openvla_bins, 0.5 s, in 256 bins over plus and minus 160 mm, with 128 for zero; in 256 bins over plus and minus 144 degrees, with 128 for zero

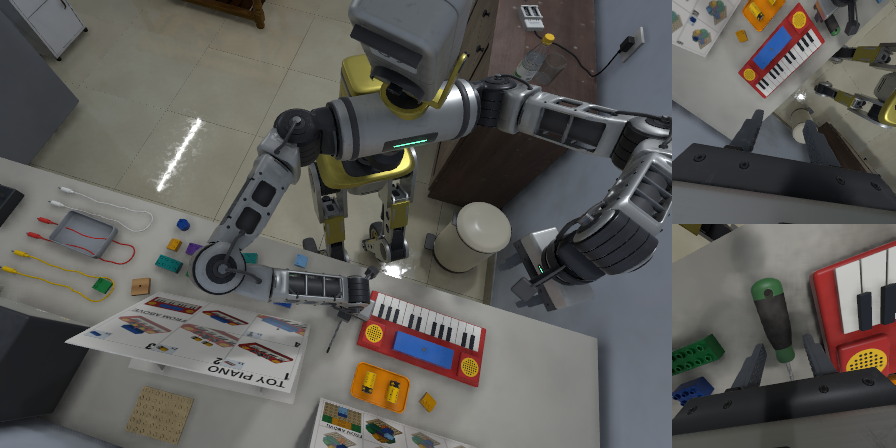R 29 229 905, -6 40 92, 91 40 -12, 52. L 314 105 587, -6 40 91, -27 -89 37, 56. Base. Camera 937, 6 -40 -92

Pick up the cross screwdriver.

128 129 132 128 128 128 121 128 128 128 128 128 128 130 128 128 128
